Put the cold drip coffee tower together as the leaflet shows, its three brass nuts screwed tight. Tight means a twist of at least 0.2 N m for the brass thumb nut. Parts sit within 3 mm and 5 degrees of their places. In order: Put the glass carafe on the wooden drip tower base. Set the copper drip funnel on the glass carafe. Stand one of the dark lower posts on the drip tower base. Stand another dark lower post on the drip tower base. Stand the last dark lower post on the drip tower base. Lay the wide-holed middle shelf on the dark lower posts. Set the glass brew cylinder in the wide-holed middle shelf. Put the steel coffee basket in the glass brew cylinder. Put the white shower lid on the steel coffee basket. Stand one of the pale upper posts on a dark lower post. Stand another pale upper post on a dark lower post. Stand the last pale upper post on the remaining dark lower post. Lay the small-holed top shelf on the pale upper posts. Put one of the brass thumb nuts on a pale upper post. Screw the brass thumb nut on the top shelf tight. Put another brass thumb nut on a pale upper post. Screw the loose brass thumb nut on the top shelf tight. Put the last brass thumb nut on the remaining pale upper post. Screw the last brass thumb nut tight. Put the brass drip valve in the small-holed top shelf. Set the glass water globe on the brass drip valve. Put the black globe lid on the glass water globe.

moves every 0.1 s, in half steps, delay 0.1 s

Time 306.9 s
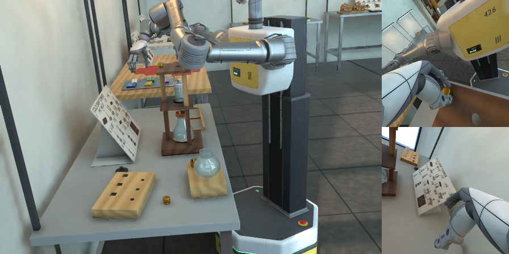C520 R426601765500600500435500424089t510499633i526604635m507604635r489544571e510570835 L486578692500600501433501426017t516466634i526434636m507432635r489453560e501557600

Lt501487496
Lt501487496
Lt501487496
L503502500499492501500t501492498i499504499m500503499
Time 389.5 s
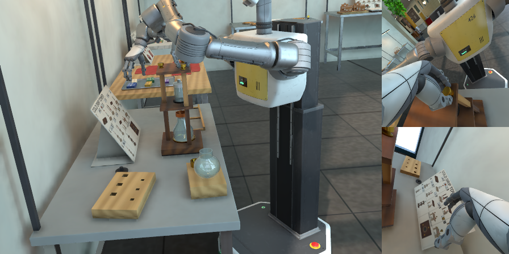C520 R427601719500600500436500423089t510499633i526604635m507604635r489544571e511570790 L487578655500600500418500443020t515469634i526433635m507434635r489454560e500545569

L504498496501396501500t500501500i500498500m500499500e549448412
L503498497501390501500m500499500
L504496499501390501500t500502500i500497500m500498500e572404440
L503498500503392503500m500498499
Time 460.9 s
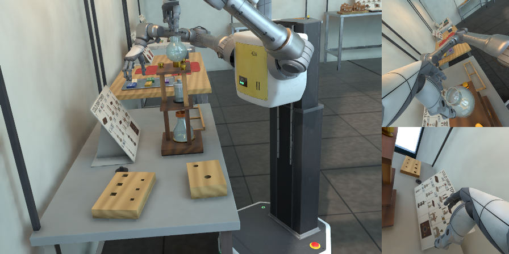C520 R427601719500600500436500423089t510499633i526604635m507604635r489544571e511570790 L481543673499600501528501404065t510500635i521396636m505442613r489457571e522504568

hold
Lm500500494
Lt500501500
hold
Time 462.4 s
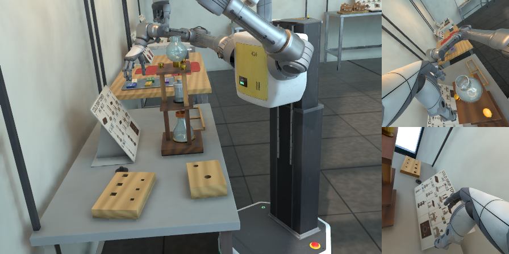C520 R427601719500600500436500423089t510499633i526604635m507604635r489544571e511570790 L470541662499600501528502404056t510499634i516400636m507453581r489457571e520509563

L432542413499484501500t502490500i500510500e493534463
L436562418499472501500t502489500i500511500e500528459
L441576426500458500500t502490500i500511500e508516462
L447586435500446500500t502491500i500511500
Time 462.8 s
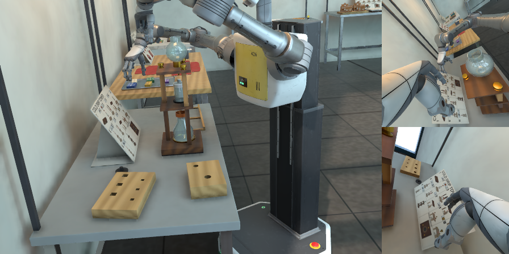C520 R427601719500600500436500423089t510499633i526604635m507604635r489544571e511570790 L453550644499600501538501408037t512487634i516414636m507453581r489457571e519516555

L451594442499442501500t501492500i500505500
L455598449499442501500t501493500i500505500
L456602454499446501500t499500500i500505499m500500499e500496506
L457606458500450503500t500489497i502518496m500500497r500499498
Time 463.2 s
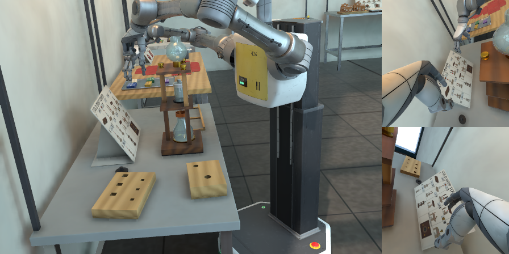C520 R427601719500600500436500423089t510499633i526604635m507604635r489544571e511570790 L442571631500600500572500431022t514476634i516423636m507453581r489457571e521517549

L460610464500452503500t500499500i500501500m499500500r500500501
L461612465501454501500t500498500i500500501m500500501r500500501
L463612466501458501500i499492502
L464612468500460503500e459560514
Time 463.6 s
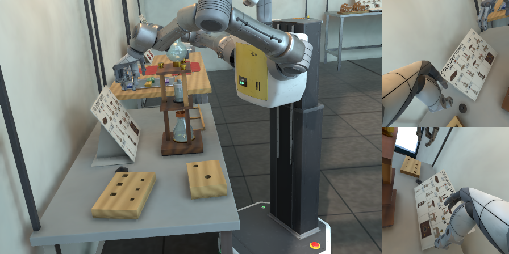C520 R427601719500600500436500423089t510499633i526604635m507604635r489544571e511570790 L432594622500600500592500461015t515473634i517430635m506453580r490457571e517521552

L465614472499464501500
L468616475500466500500
L470618477501468501500
L472618479500472503500e464596515
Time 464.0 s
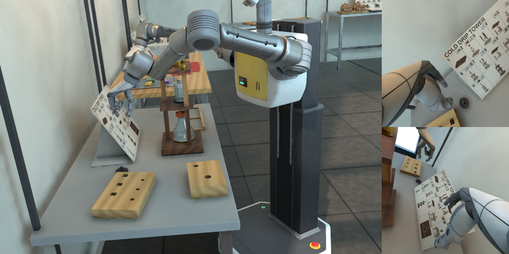C520 R427601719500600500436500423089t510499633i526604635m507604635r489544571e511570790 L423619616501600500599499487017t515473634i517426636m507453580r489457571e509536554

L475618482500480503500e470594518
L479614487500488503500e476598515
L486602491e484592509
L492590494e490578510
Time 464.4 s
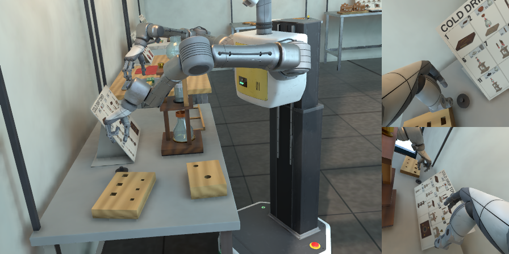C520 R427601719500600500436500423089t510499633i526604635m507604635r489544571e511570790 L417644611501600500600499502017t515473634i517426636m507453580r489457571e503556556

L497570497e493560510
Re496496498 L501550501e495546510
L504526502
hold
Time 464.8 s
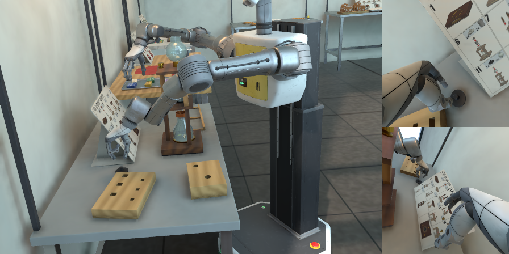C520 R427601719500600500436500423089t510499633i526604635m507604635r489544571e511570790 L416661610501600500600499503017t515473634i517426636m507453580r489457571e501569558

hold
hold
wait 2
L501496501
hold
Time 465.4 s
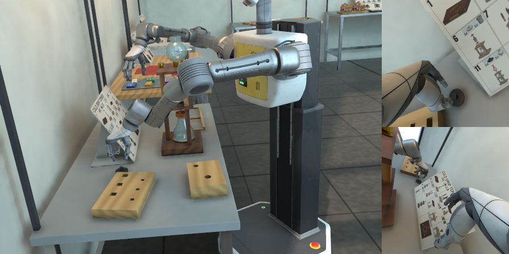C520 R427601719500600500436500423089t510499633i526604635m507604635r489544571e511570790 L416662611500600500600500503017t515473634i517426636m507453580r489457571e501570558

hold
hold
L503516497
L504534499
L504540499
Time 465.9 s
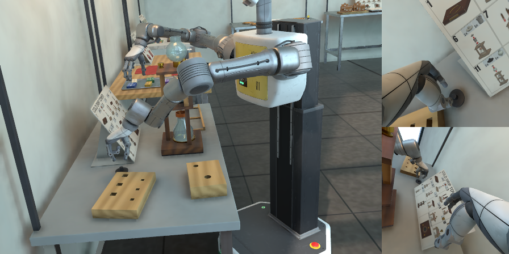C520 R427601719500600500436500423089t510499633i526604635m507604635r489544571e511570790 L416663611500600500600500503017t515473634i517426636m507453580r489457571e501571558

L504534499
L503526497
L503516500
L503506500
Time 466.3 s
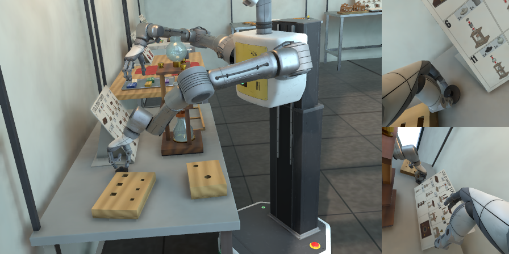C520 R427601719500600500436500423089t510499633i526604635m507604635r489544571e511570790 L416671610500600500600500503017t515473634i517426636m507453580r489457571e501578559

hold
hold
L503502500t500499501i499502500e497500508
L503504500t501496501i500505500
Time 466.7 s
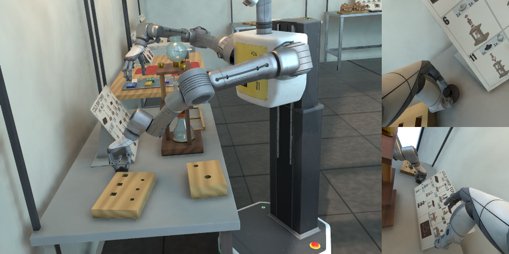C520 R427601719500600500436500423089t510499633i526604635m507604635r489544571e511570790 L416672611500600500600500503017t515473634i517426636m507453580r489457571e501579559

L503502500i500505500
Lt501494500i500506500
Lt501494500i500506500
Lt501494500i501506500
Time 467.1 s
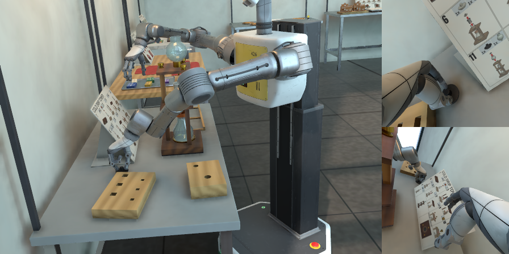C520 R427601719500600500436500423089t510499633i526604635m507604635r489544571e511571790 L416672611500600500600500503009t515468635i516431636m507453580r489457571e501579559

Lt501495500i501507500
Lt500500499i501507499
Li501507499
Lt501494498i501505498
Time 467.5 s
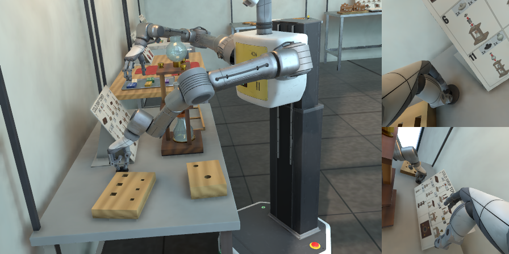C520 R427601719500600500436500423089t510499633i526604635m507604635r489544571e511571790 L416672611500600500600500503005t516466635i517437636m507453580r489457571e501579559

Lt502486497i501508497m500500498r500500498
L503500500t502481495i502511496m500500496r500500497
L503494500t502483496i502513496r500500497
L503486500t501484495m500500497r500500497
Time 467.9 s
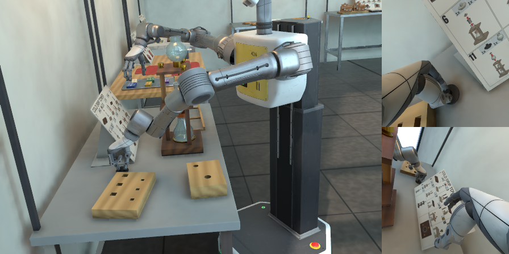C520 R427601719500600500436500423089t510499633i526604635m507604635r489544571e511571790 L416672611500600500600500503002t516464634i517438636m507453577r489457569e501579559

L501470499t501486496i502515495m500500497r500500497
L501456499t501486496m500500497r500500497
L503450500t501490497i502511496m500500497r500500497
L504456499t500493498i501508497m500500497r500499497e497468500
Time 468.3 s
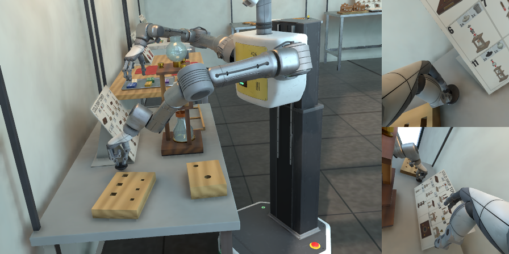C520 R427601719500600500436500423089t510499633i526604635m507604635r489544571e511571790 L416666611500600500600500503002t516463635i517437636m507453574r490456566e501575558

L503474500m500500497e497478506
Lt501493498m500499498r500499499e496494507
Lt501492498r500499500
hold
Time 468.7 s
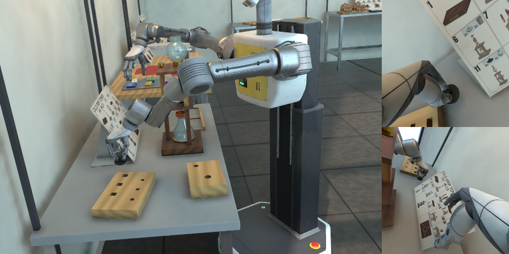C520 R427601719500600500436500423089t510499633i526604635m507604635r489544571e511571790 L416662611500600500600500503003t516464635i517437636m507452571r489455563e501570558

L504492499
L506476500
L507454504500502500500
L510432510500504500500e503446500
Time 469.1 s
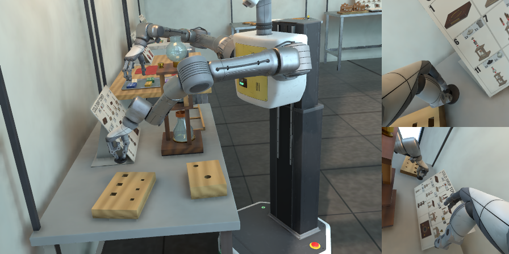C520 R427601719500600500436500423089t510499633i526604635m507604635r489544571e511571790 L416658611500600500600500503003t516464635i517437636m507452571r489455563e501568557

L515416519500506500500e504434502
L523402528500506500500t501491498e508422503
L529394533500508500500t501490497i502509497r500500499e511418506
L533388541500508500500t501489497i502511497m500500499e515412510
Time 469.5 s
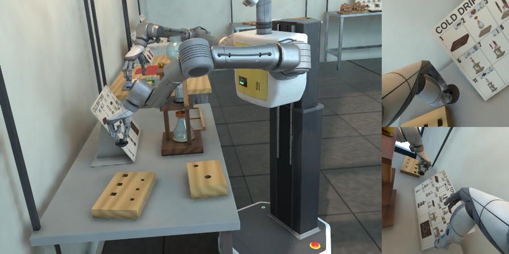C520 R427601719500600500436500423089t510499633i526604635m507604635r489544571e511571790 L420640616499600500600501498003t516464635i517437636m507452571r489455563e503554556

L534388542500508500500t501488496i502512496m500500498r499499498e518412516
L537388545501508499500t501487496i502513495e521414519
L538390546501510499500t501485496i502515495m500500498r500499498
L540388548499510499500t501485495i502514495
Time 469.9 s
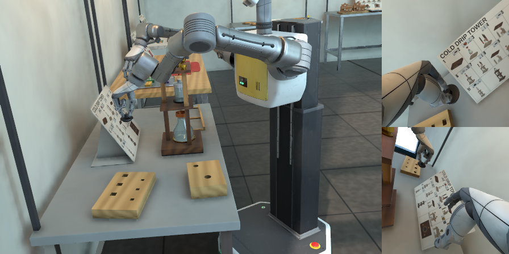C520 R427601719500600500436500423089t510499633i526604635m507604635r489544571e511571790 L427616625499600501600501492003t516464634i517438636m507452569r489454561e507536558

L541390549499508499500t501485495
L542390551501510499500t501486496e529428528
L544392549501510499500t501486496e532430528
L547394549500510500500t501486496e532438528
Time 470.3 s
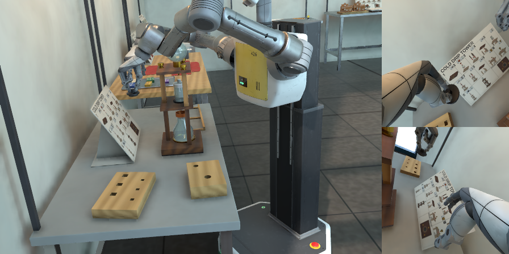C520 R427601719500600500436500423089t510499633i526604635m507604635r489544571e511571790 L435593636499600501599501485003t516464634i517438636m507452568r489454560e513519562

L548394551500510500500t501486496e530444526
L548396551500512500500t501486496e530450526
L551398551501512499500t501486496e528454526
L555398552501514499500t501486496e529458525
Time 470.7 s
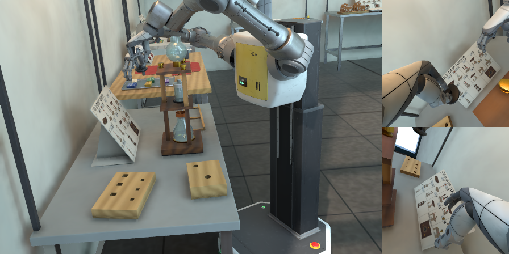C520 R427601719500600500436500423089t510499633i526604635m507604635r489544571e511570790 L445571647498600501597502477003t516464635i517438636m507452568r489454560e521506567

L557400551500514500500t501486495
L561404553500516500500t501486495
L566408553500518500500t501486496
L572416550501520499500t501486496
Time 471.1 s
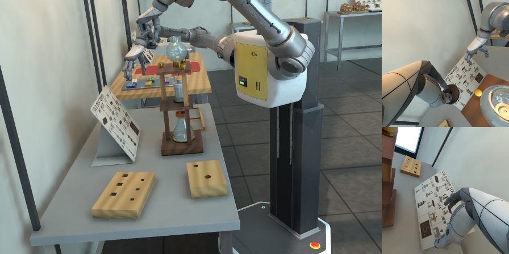C520 R427601719500600500436500423089t510499633i526604635m507604635r489544571e511570790 L457550658498600501594502466003t516464634i517438636m507452568r489454560e528497571

L576426549501520499500t501486496e524472519
L575444545500516500500t501485496e525474520
L571466540500512500500t501486496e519480518
L557490531t501486496e512488513
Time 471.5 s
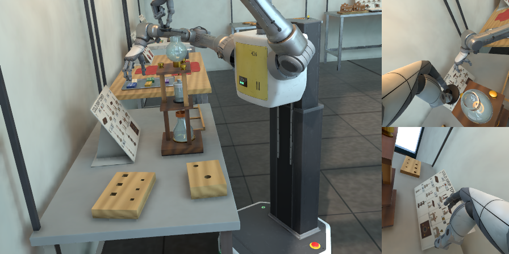C520 R427601719500600500436500423089t510499633i526604635m507604635r489544571e510570790 L473536669498600502589502454003t516464635i517438636m507452568r489454560e534491574

L542510521501502499500t501488496i502512496e507492510
L525526509t501486496i502514496e500498506
L511530503t501490497i502510497
L504520499t500493498i501507498m500500501r500500501
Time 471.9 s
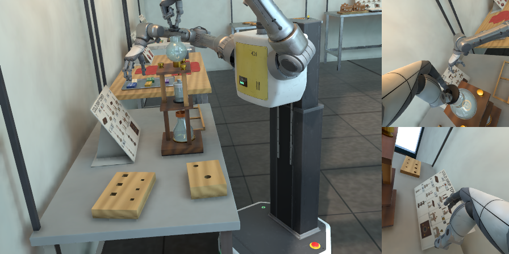C520 R427601719500600500436500423089t510499633i526604635m507604635r489544571e510570790 L480539673499600502588502453003t516464635i517438636m507452568r489454560e537489576

Lt500493498m500500502r500501502
L504500499t500493498
Lt500493498m500501502r500501502
Lt500493498
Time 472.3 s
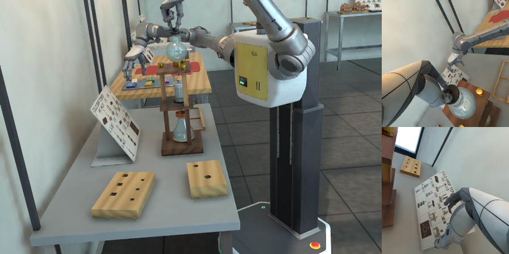C520 R427601719500600500436500423089t510499633i526604635m507604635r489544571e510570790 L480541673499600502588502453003t516464635i517437636m507452570r489454562e536489575

Lt500492498
L503502497t500492498
L504508499t500492498
L504510499t500492498
L504510499t500492498
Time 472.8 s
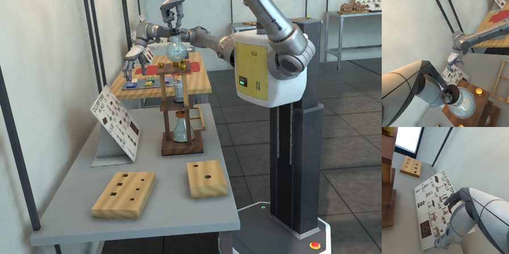C520 R427601719500600500436500423089t510499633i526604635m507604635r489544571e510570790 L480542673499600502588502453003t516464635i517437636m507453571r489455563e536489575

L503510497t500492498
L504514496504500502500t500492498
L504512496t500492498
L503508497t500492498
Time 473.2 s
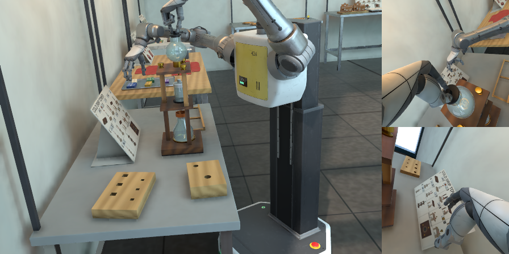C520 R427601719500600500436500423089t510499633i526604635m507604635r489544571e510570790 L480545673499600503588503453003t516464635i517437636m507453571r489455563e536490574

L503504500t500492498
Lt500492498i501509497
Lt500491498i502510497
Lt500489497i502511496m500499499r500499499
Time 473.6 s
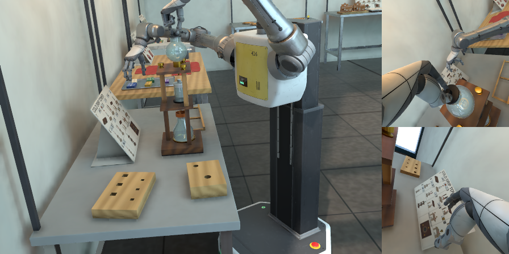C520 R427601719500600500436500423089t510499633i526604635m507604635r489544571e510570790 L480546673498600504588503453003t516464635i517437636m507453571r489455563e535490574

Lt500488497i502512496m500499498r500499498
L504502499t500494498i501506498m500500499r500500499
L504498499t500501500i499500500m500501501r500501501
Li500499500
L503496500t500501500i500499500
Lt500501500i500499500
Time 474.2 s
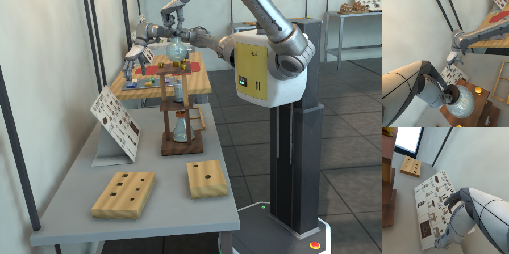C520 R427601719500600500436500423089t510499633i526604635m507604635r489544571e510570790 L480546673499600504588503453005t516466635i517436636m507453571r489455563e535490574

L504498499t500501500i500499500
L504490499t499504500i499495500
L504472499t499507499i499492499m500500502r500501504
L510462493t499507499i499491499r500501506
